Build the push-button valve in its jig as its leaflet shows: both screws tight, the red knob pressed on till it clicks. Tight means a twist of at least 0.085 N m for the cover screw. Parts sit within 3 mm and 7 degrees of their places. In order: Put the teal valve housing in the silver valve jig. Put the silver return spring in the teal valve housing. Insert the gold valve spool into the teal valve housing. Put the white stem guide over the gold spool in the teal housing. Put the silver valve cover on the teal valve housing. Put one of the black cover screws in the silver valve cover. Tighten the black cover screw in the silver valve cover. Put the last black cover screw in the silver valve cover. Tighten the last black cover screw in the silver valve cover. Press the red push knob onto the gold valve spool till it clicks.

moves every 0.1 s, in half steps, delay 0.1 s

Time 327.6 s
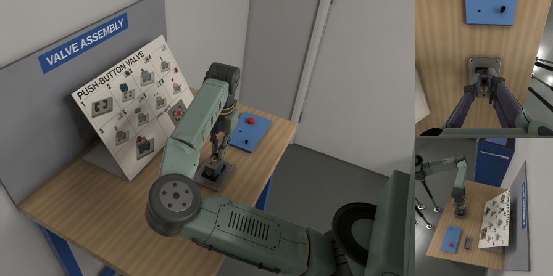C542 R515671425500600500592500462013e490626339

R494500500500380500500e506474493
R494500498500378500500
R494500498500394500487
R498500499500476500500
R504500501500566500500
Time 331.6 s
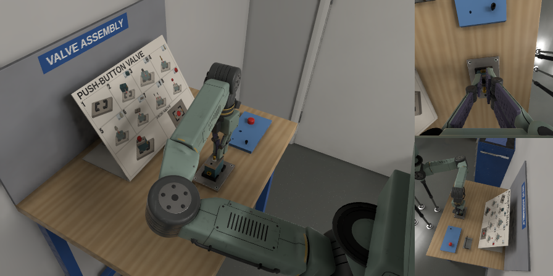C542 R515671425500600500584500446009e490628339

R493500502500384500500
R494500500500380500500
R494500498500376500500
R494500498500392500487
R500498500500474500500
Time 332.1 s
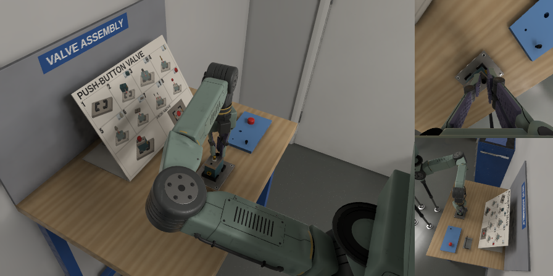C542 R513671425500600500589500545012e492620338

R504500501500566500500e492526506
R508500502500612500500
R506500500500622500500
R506500500500620500500
R505500497501604498515
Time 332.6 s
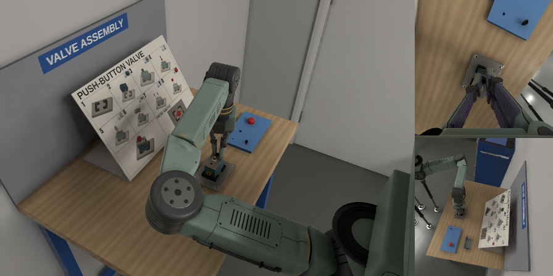C542 R514671425499600500598501481008e491624339

R500500500501524498505
R496500501500438500500
R493500502500390500500
R494500500500380500500
R494500498500378500500e508472494
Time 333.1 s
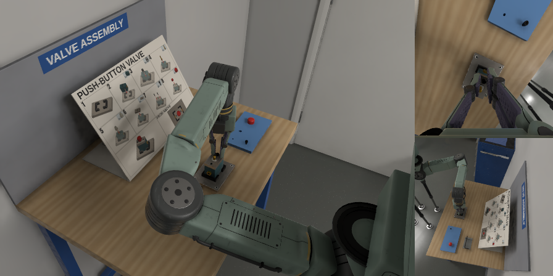C542 R514671425500600500600500503013e491623338

R494500498500394500487
R500500500500474500500
R504500501500564500500
R508500502500612500500
R508500500501622498500
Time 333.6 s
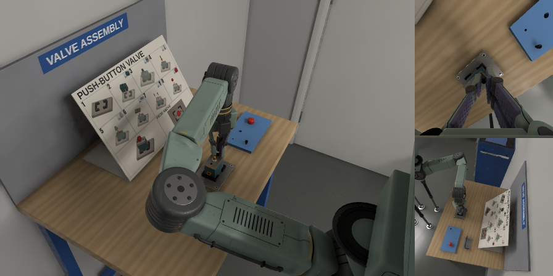C542 R514671425499600500597501524008e492620338

R506500500501620498500
R505500497500604500514
R500500500500526500505
R496500501500438500500
R493500502500388500500
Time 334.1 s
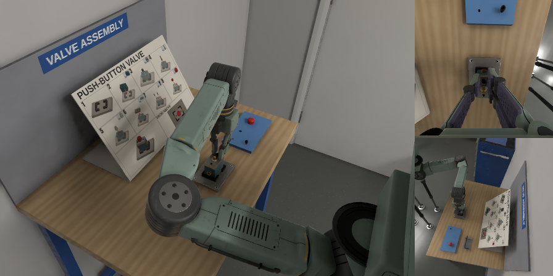C542 R515671425500600500592500461014e490627339

R494498500500378500500
R494500498500380500500e507474492
R494500498500396500487
R498500499500474500500
R504500501500564500500
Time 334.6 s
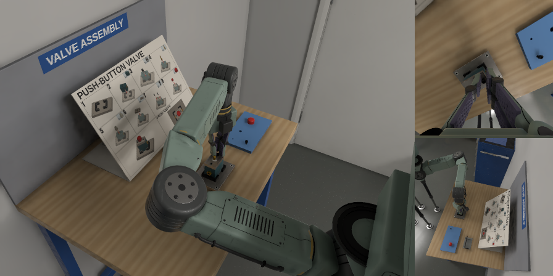C542 R513671425500600500584501555009e492619337

R508500502500612500500
R508500500501622498500
R506500500501620498500
R505500497500606500515
R500500500500524500505
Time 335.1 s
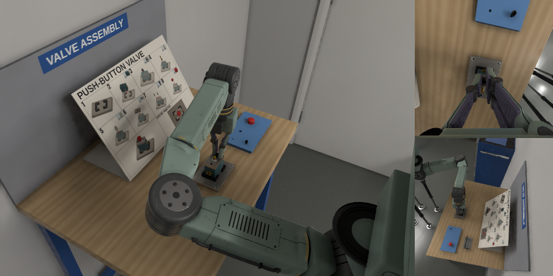C542 R515671425500600500592500461008e490626339

R496500501500436500500
R493500502500388500500
R494498500500380500500
R494500498501376498500e509470492
R494500498500394500487
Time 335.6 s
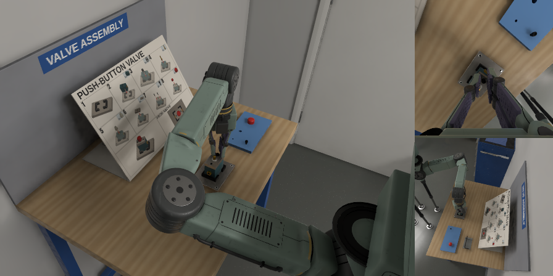C542 R514671425499600500597500524013e491622338

R498500499500474500500
R504500501500564500500
R506500502500612500500
R508500500500622500500
R506500500500620500500
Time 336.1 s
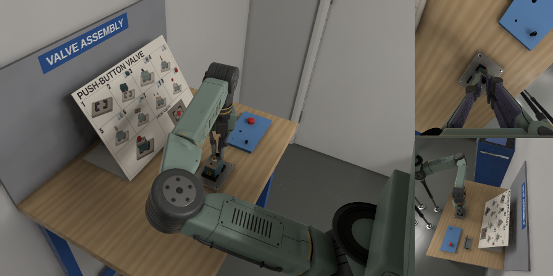C542 R514671425499600500600501502008e491622338

R505500497500612500500
R502500499501572498500e494526505
hold
R500500500500504500500
hold
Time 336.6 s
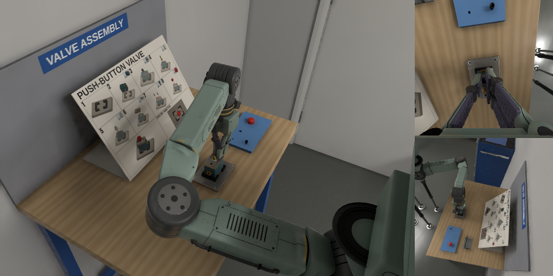C542 R515671425500600500581500442008e490628339

R500500500500492500514
R496498501498452499505
R493498502500408500500
R493500502500382500500
R494500500500378500500
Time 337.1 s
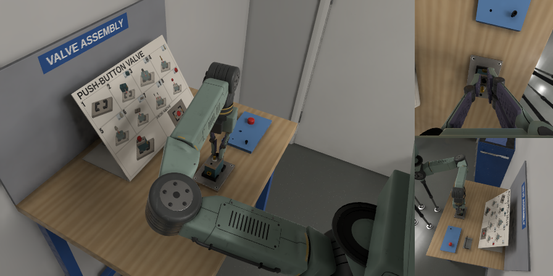C542 R514671425500600500598500481013e490626339

R494500498500380500500
R494500498500394500487
R500500500500474500500e499502498
R504500501500564500500
R506500502500612500500
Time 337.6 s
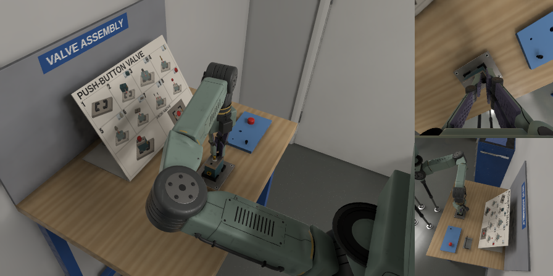C542 R513671425500600500590500544009e492619337

R506500500500622500500
R506500500500624500500
R505500497500606500514
R500500500500522500505
R498500501501434498500
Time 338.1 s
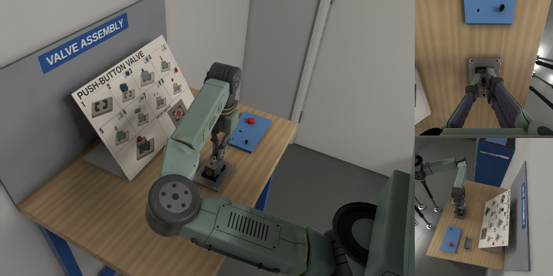C542 R515671425499600500587501450012e490627339

R495500503501388498500
R494498500500380500500
R492500498500380500500
R494500498500396500487
R498500499500474500500e500500500
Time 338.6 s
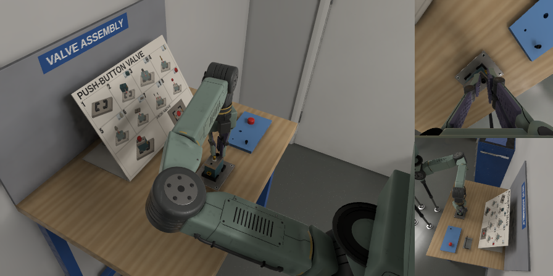C542 R513671425500600500590500544012e492620338

R504500501500564500500
R506500502500612500500
R508500500500622500500
R506500500500622500500
R504500499501604498515e496516501
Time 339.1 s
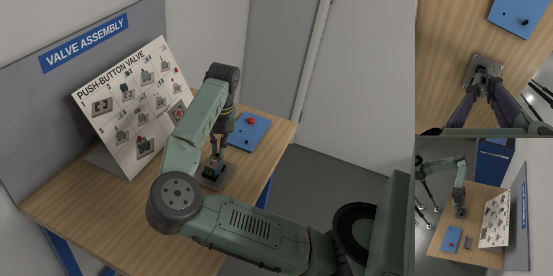C542 R514671425499600500598501482008e491624339

R500498500501526498505
R496500501500438500500
R494500500500390500500
R494500500500380500500
R494500498500376500500
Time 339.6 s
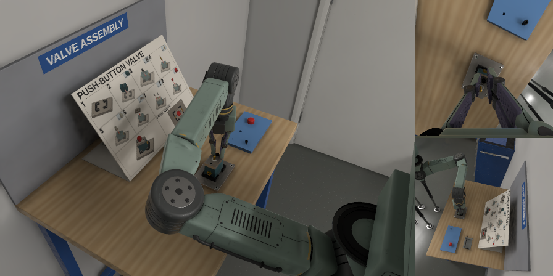C542 R514671425500600500600500503013e491623338

R497500497500394500487
R498500499500474500500
R504500501500564500500
R506500502500612500500
R506500502500620500500
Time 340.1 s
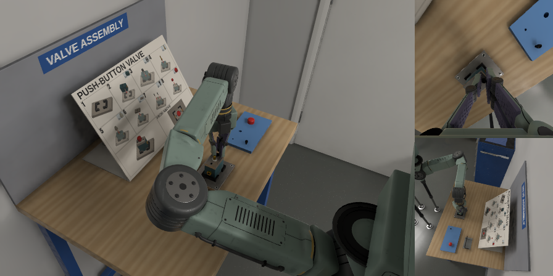C542 R514671425499600500597501524008e492619337

R506498500500620500500
R504498499500606500514
R500498500501524498505
R496498501501434498500
R494500500500390500500
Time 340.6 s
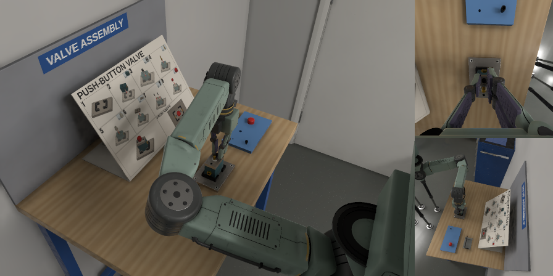C542 R514671425500600501596500471013e491624338

R494502500500380500500
R494500500500376500500
R494500498500396500487
R500500500500476500500e500500500
R504500501500564500500
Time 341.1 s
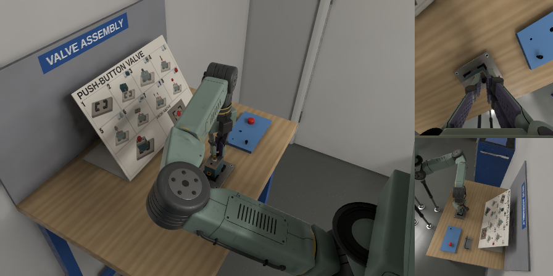C542 R513671425499600500584500555009e493616337

R506500502500612500500
R506500500500622500500
R506500500500622500500
R507500498500614500500
R502498499500574500500
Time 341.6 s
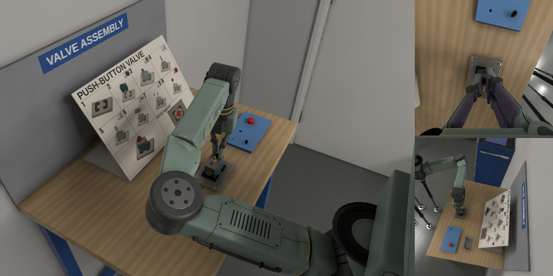C542 R515671425500600500592501461008e491624338

hold
hold
R500500500500500500500
R500500500500492500514
R498500501500452500505
R493498502500408500500
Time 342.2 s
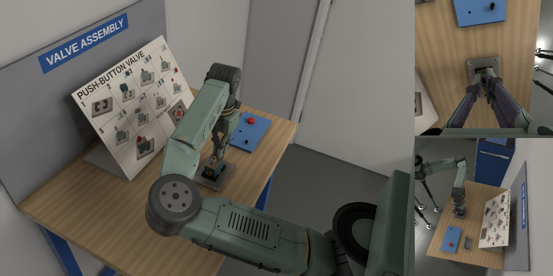C542 R515671425500600500584500446009e490625339

R493498502500384500500
R494500500500378500500
R494500498500380500500
R495500496500396500487e507476490
R498500499500476500500
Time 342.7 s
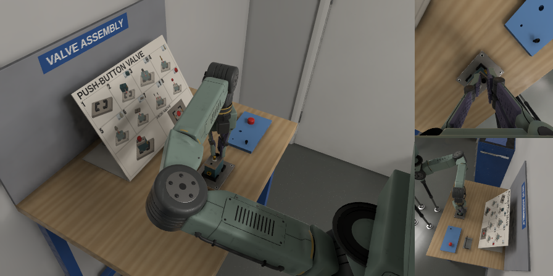C542 R513671425500600500594500535013e493618337

R503500503500564500500
R508500502500610500500
R508500502500622500500
R506500500501620498500
R506500500501614498500
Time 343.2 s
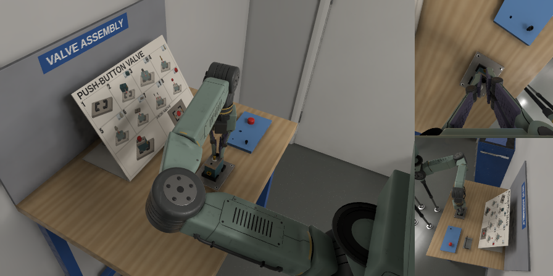C542 R514671425499600500600501492008e491622338

R500500500500490500500
hold
hold
hold
hold
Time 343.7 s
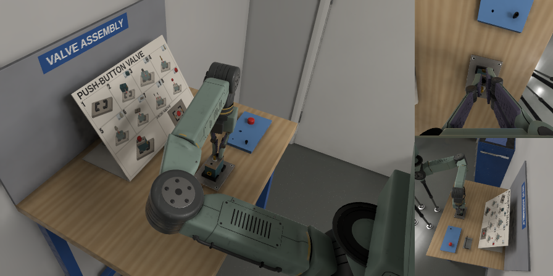C542 R515671425500600500597500474008e491623339

R500500500500516500500
R500500500500528500500
R500500500500522500500
R500500500500510500500
hold
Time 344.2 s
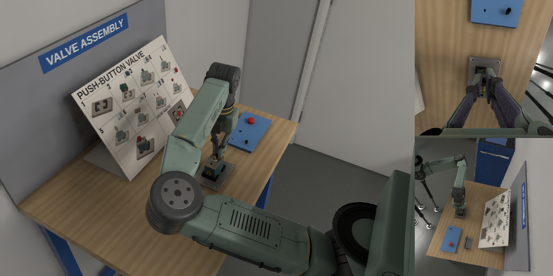C542 R515671425500600500593500462008e491624339

hold
R500500500500502500514
R500500500500502500507
hold
hold
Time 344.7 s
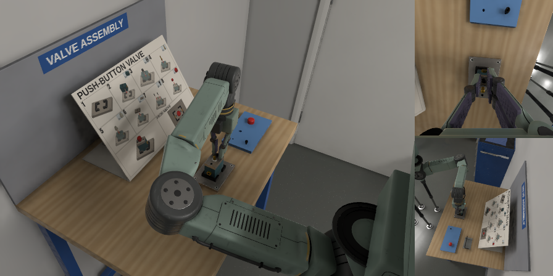C542 R515671425500600500592500461015e491624339

hold
hold
R500480500
R505462506500500500505
R526462526500502500500
R546476549500504500500
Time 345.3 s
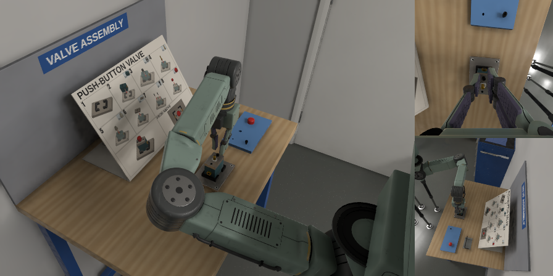C542 R515666426500600500592500461016e491622339

R562494566500506500500
R567506571500506500500
R569520572500506500500
R564536566502506501500
R551550552502506501500
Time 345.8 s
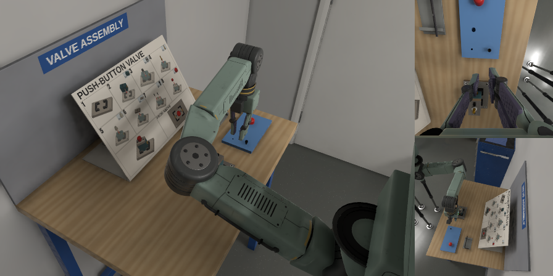C542 R532667443500600499590500456020e498620358

R536556535502504501500
R518550518
R506538508502502501500
R499520502
R500506500
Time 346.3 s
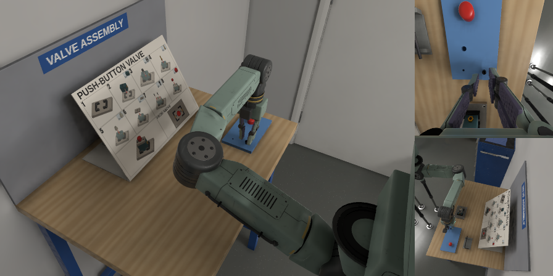C542 R538679450499600500589501454020e501625368

hold
hold
R501508498
R501514498499500498500
R499516498
R498514499
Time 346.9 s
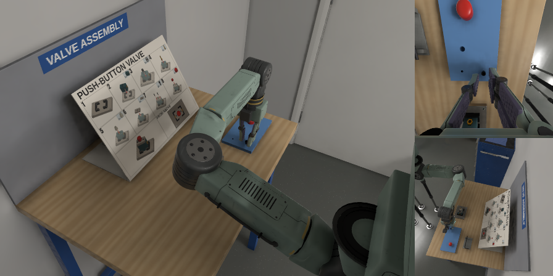C542 R538681449500600500588500453020e500627368

R500510500
hold
hold
R500498500500500500480
hold
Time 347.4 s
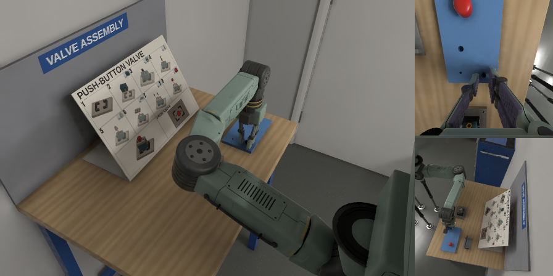C542 R538683449500600500588500453020e500628367

hold
hold
hold
hold
hold
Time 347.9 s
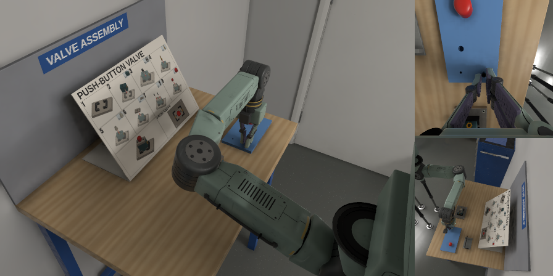C542 R538683449500600500589500453008e500628367

hold
hold
hold
R500478500
R499452498
R491424489
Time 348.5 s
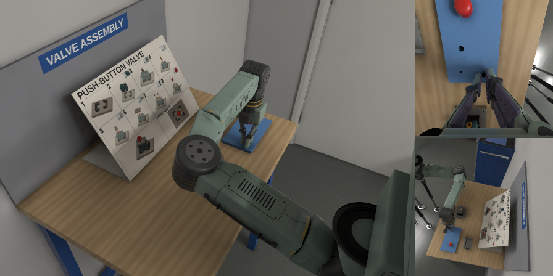C542 R538681449501600500589499453008e500627367

R480414475
R461416455
R448434437e477480435
R435452421
R431470413
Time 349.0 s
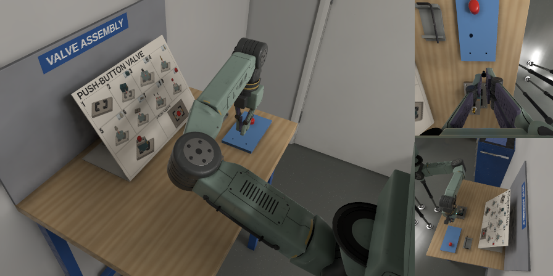C542 R531662441500600500589500453008e498618358

R426488410
R428502412
R434520420
R446534434
R464542458
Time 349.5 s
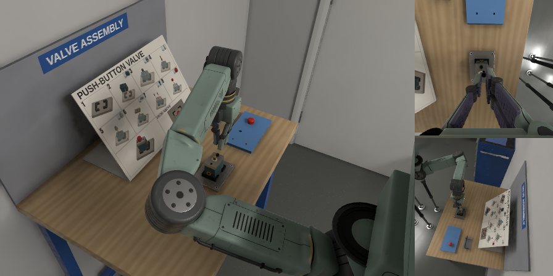C542 R513659419501600500588500453008e491620333

R483540480
R495524494499502502500
hold
R502500501
hold
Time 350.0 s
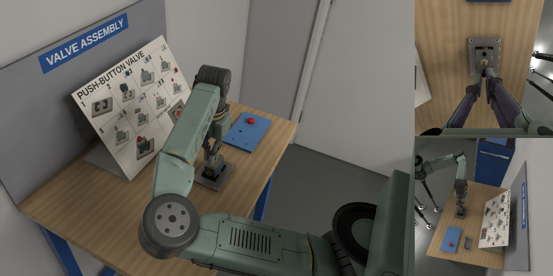C542 R508666413500600500588500453008e490625327

hold
hold
R501502498
hold
R500504500
R500506500
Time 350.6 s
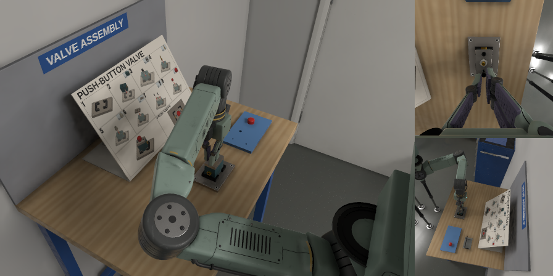C542 R509667413500600500588500453008e489625326

R500508500
R498508499
R498508499
R500510500
R500510500
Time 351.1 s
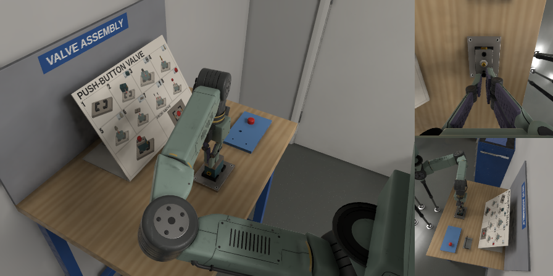C542 R509669413500600500588500453008e489626326

R500510500
R500508500
R500506500
R500506500
R502508501
